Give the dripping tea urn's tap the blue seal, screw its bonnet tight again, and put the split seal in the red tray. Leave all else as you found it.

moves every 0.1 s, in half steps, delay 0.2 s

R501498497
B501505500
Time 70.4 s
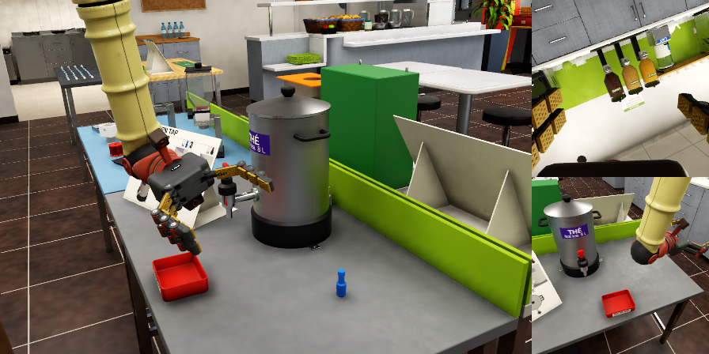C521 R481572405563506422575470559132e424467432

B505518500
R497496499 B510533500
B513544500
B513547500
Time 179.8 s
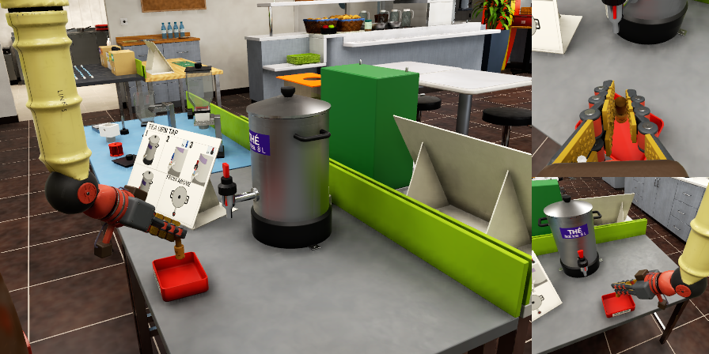C521 R440618476541564565584500446013e407469424

hold
R499520498
R501542497
R501552497
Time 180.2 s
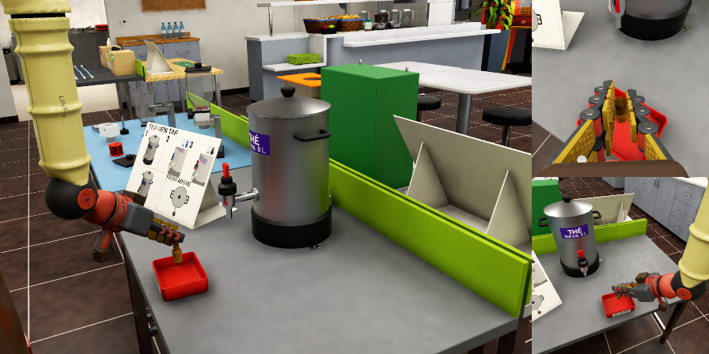C521 R440618476541564565584500446013e408471425

R501542497
R498530497
R498520497500500500521
R498510497
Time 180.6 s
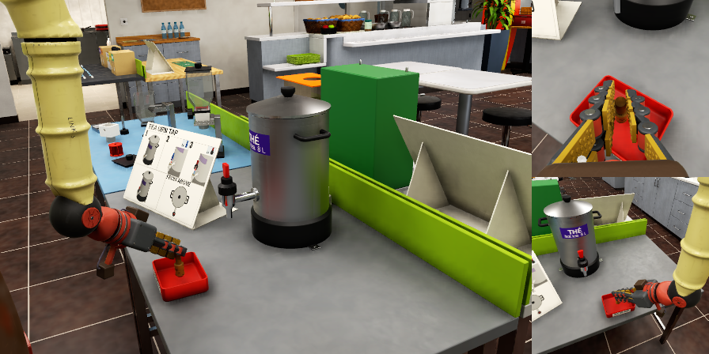C521 R440628477541564565584500446013e410480429

hold
hold
hold
hold
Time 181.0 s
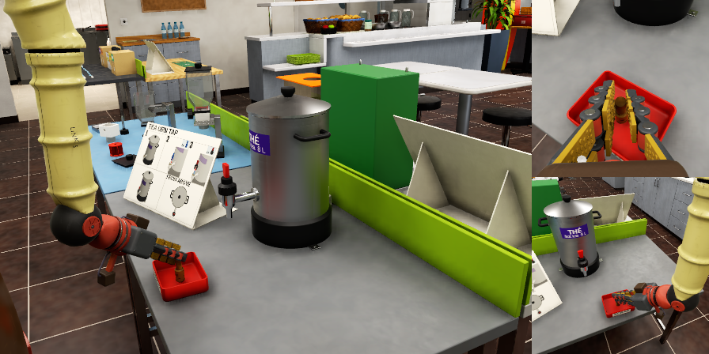C521 R440630476541564565584500446016e411482429

hold
hold
hold
hold
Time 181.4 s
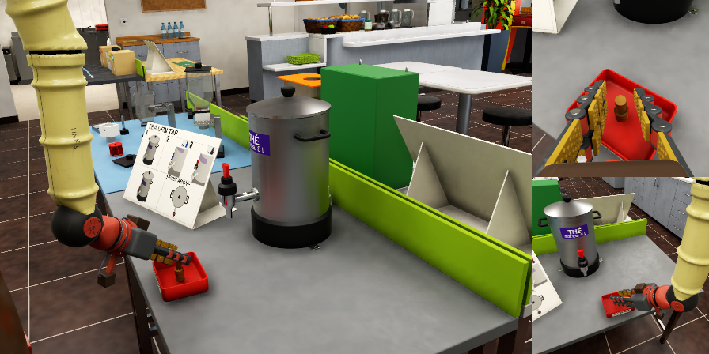C521 R440631476541564565584500446034e411482429

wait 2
R502496499
hold
R502498499
R501498497
hold
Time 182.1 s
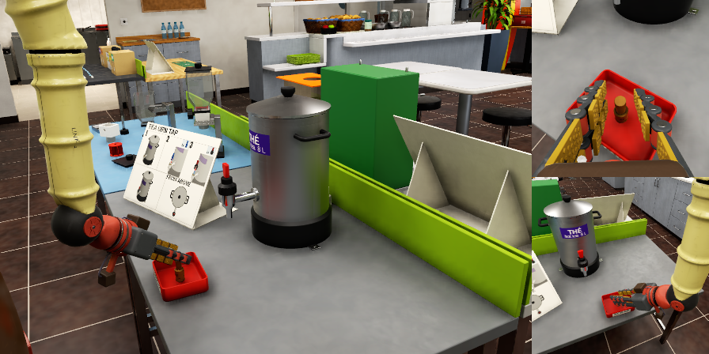C521 R440631477541564565584500446034e411482429

R500492496
R494472490
R489448481500500500540
R484420474
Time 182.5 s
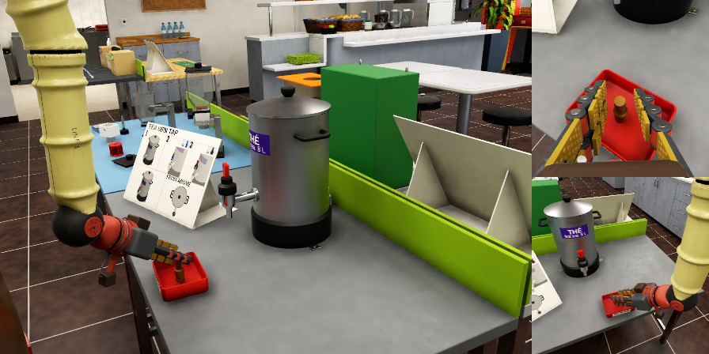C521 R440630476541564565584500446034e410480428

R481404469
R481394469
R482398471
R487418475
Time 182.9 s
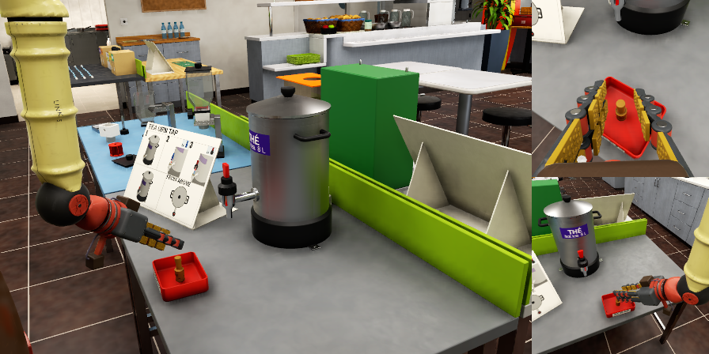C521 R437614471541565565584500446037e404462419

R491440482
R497468490
hold
hold
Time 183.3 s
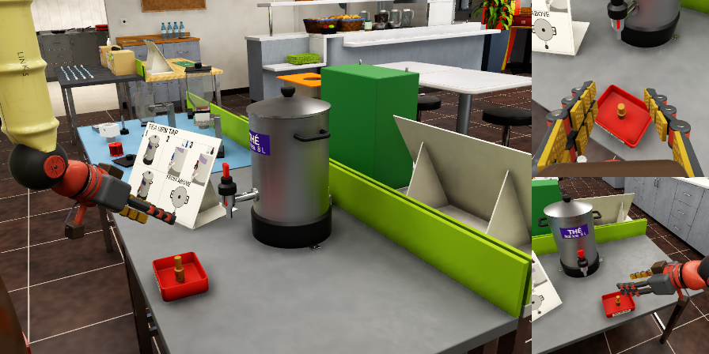C521 R434599467541564565584500446070e399450411

hold
hold
hold
hold
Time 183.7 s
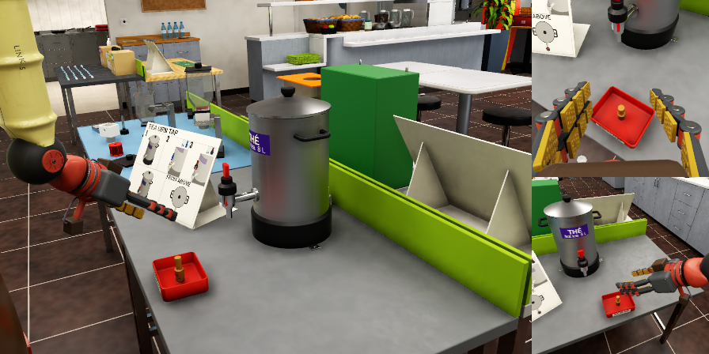C521 R434599467541565565584500446074e399450411

R499496498
hold
hold
hold
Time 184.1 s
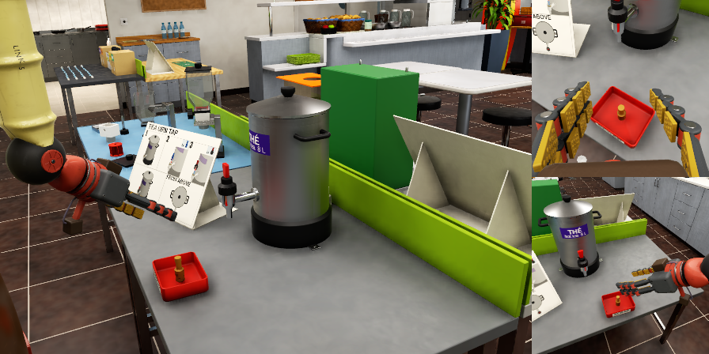C521 R434599467541564565584500446074e399450411

hold
hold
hold
hold
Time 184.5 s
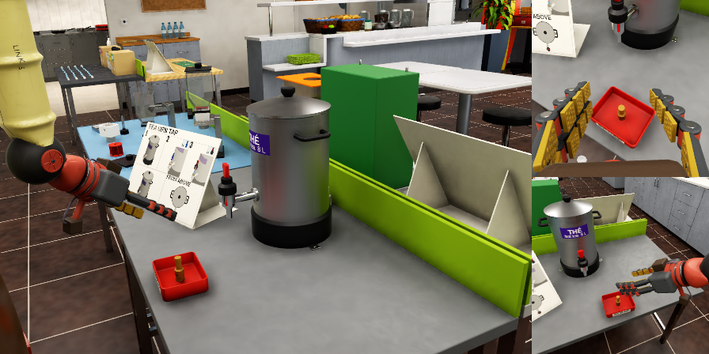C521 R434599467541564565584500446074e399450411

done
